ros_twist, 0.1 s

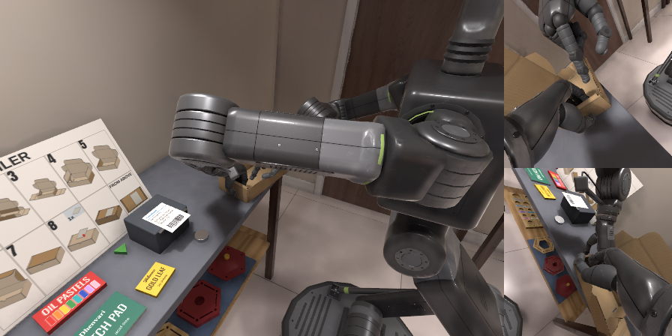R 371 2 891, 3 2 -100, 84 54 4, 0, tips 55 72 95, 21 104 125, 5 40 64, -10 37 59, -29 36 54. L 463 50 827, -3 -10 -99, 18 98 -11, 9, tips 16 -36 123, 21 -60 125, 4 -60 124, -13 -64 121, -27 -60 109. Base. Camera 97 631 1364, 40 -74 -55, -88 -48 1

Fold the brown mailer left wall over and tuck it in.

right_twist: {linear: {x: 0.034, y: 0.031, z: -0.017}, angular: {x: 0.00, y: 0.00, z: 0.00}}
right_gripper: {position: 0.000}
right_thumb: {thumb_x: 0.000, thumb_y: 0.000, thumb_z: 0.000}
right_index: {index_x: 0.000, index_y: 0.000, index_z: 0.000}
right_middle: {middle_x: 0.000, middle_y: 0.000, middle_z: 0.000}
right_ring: {ring_x: 0.000, ring_y: 0.000, ring_z: 0.000}
right_little: {little_x: 0.000, little_y: 0.000, little_z: 0.000}
left_twist: {linear: {x: 0.000, y: 0.000, z: 0.000}, angular: {x: 0.00, y: 0.00, z: 0.00}}
left_gripper: {position: 0.000}
left_thumb: {thumb_x: -0.006, thumb_y: -0.012, thumb_z: -0.003}
left_index: {index_x: 0.000, index_y: 0.000, index_z: 0.000}
left_middle: {middle_x: 0.000, middle_y: 0.000, middle_z: 0.000}
left_ring: {ring_x: 0.000, ring_y: 0.000, ring_z: 0.000}
left_little: {little_x: 0.000, little_y: 0.000, little_z: 0.000}
cmd_vel: {linear: {x: 0.000, y: 0.000}, angular: {z: 0.00}}
